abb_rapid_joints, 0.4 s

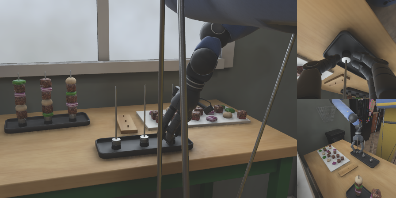R joints 65 41 -110 113 -39 -42 22, 611 -107 38, 32 18 -93, -52 85 -1, 34, tips 0 -29 177, 15 28 178, -15 27 178. Torso joints 944. Camera -246 346 414, 89 -38 -26, -39 -92 2
MoveAbsJ [65.3,41.0,-110.1,112.9,-39.0,-42.1,21.9], vmax, fine, tool0;
g_MoveTo 34.1;
Set_thumb [0.0,-29.2,176.7];
Set_index [15.2,27.6,178.4];
Set_middle [-15.2,27.0,178.1];
Set_torso [944.0];

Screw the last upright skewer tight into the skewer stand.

MoveAbsJ [71.3,42.6,-115.7,108.2,-33.6,-18.8,-19.2], vmax, fine, tool0;
g_MoveTo 34.2;
Set_thumb [0.0,-29.7,175.9];
Set_index [15.2,27.5,178.5];
Set_middle [-15.2,26.4,178.2];
